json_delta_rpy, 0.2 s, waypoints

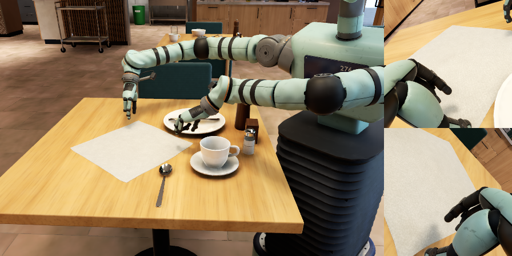R 495 -573 45, 3 4 -100, 79 61 4, 28, tips 13 11 104, 13 67 105, 6 37 62. L 451 -317 54, -13 -42 -90, -95 31 0, 27, tips 13 -12 105, 12 -67 106, 5 -37 63. Camera 1046 359 492, -61 -66 -43, -74 68 0

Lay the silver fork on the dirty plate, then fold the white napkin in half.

{"right": {"position": {"x": -3.4, "y": -0.5, "z": 6.0}, "rotation": {"roll": -2.4, "pitch": 1.4, "yaw": 7.3}, "thumb": {"thumb_x": -0.2, "thumb_y": -0.7, "thumb_z": 0.0}, "middle": {"middle_x": 0.0, "middle_y": -0.2, "middle_z": -0.3}}, "left": {"position": {"x": -0.1, "y": 0.0, "z": -0.1}, "grip": 0.33, "thumb": {"thumb_x": -0.2, "thumb_y": -0.1, "thumb_z": 0.0}, "middle": {"middle_x": 0.0, "middle_y": 0.5, "middle_z": 0.0}}}
